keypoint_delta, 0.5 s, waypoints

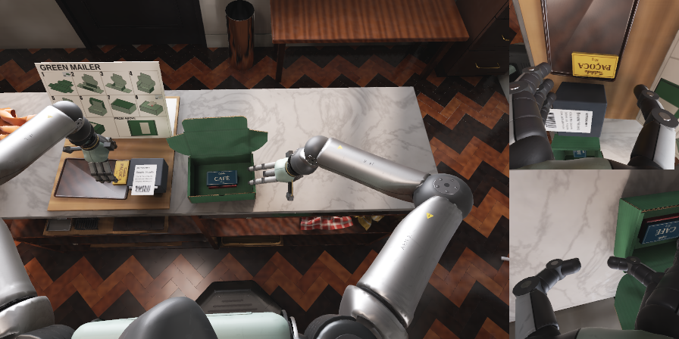R 90 973 399, -22 96 19, -97 -21 -8, 33, tips 0 -26 129, 23 102 129, 0 24 130, -23 102 129. L -495 970 449, 0 100 0, -3 0 100, 113, tips 0 66 145, 23 -64 147, 0 -64 147, -23 -64 147. Base. Camera 1940, 1 92 40, 100 -1 0

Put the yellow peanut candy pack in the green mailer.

R500500500495499499504501500t500500500i500500500m500500500r500499501 L497579495501500504501499495t500498500i500500500m500500500r500500500
